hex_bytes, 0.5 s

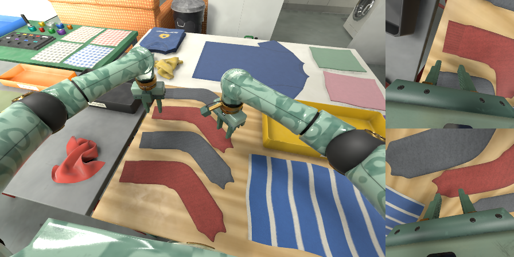R 115 484 368, 0 100 0, -55 0 84, 41. L -158 482 475, 0 100 -1, 100 0 -1, 40. Base. Head 10 52. Camera 1406, 0 79 62, 100 0 0

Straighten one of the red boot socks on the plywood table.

7FE7FE996800800800A1A9D7862961800800800A3D800800800800800
